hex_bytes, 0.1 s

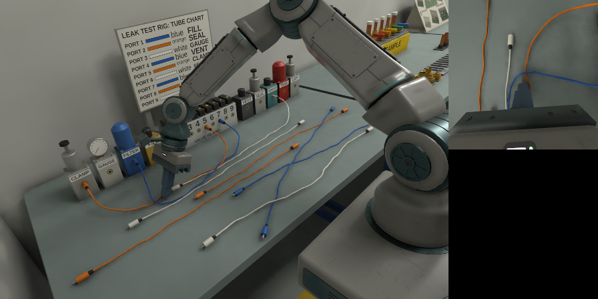R -217 483 603, -30 90 -31, -71 0 71, 0. Base. Camera 1353, -6 52 85, 99 12 0

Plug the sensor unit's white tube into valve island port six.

7FC7FF80E800800800FFF800800800
